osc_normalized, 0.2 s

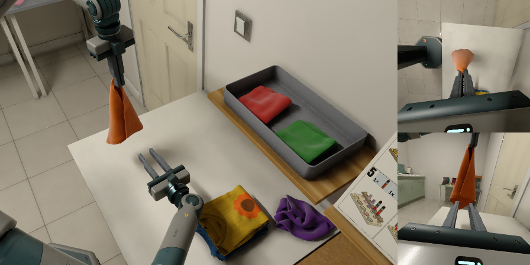R 563 -72 208, -5 100 -3, 100 5 0, 30. L 562 67 427, 0 0 -100, 97 23 0, 3. Base. Camera 304 -800 1115, 37 58 -73, 84 -54 0

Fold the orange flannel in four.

[-0.005, 0.019, 0.006, 0.009, 0.009, -0.039, 0.53, -0.003, -0.004, -0.001, -0.009, -0.009, 0.116, 0.97, 0.000, 0.000, 0.000]
